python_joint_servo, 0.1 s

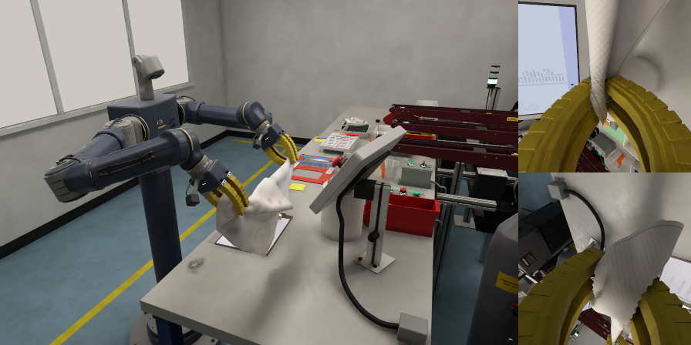R joints 89 73 -71 87 -110 84 92, 659 -555 1205, 57 23 -79, -81 28 -51, 1. L joints 86 -4 -70 82 77 -115 16, 713 -164 1198, 70 -10 -70, -70 7 -71, 1. Camera 973 -1339 1661, -29 88 -38, 95 31 -3
right.servo_j([1.558, 1.274, -1.233, 1.511, -1.921, 1.469, 1.598])
right.gripper.move(0.001)
left.servo_j([1.499, -0.061, -1.219, 1.439, 1.351, -2.013, 0.280])
left.gripper.move(0.001)

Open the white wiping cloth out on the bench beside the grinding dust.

right.servo_j([1.545, 1.276, -1.233, 1.514, -1.918, 1.456, 1.603])
right.gripper.move(0.000)
left.servo_j([1.504, -0.066, -1.221, 1.424, 1.360, -2.016, 0.260])
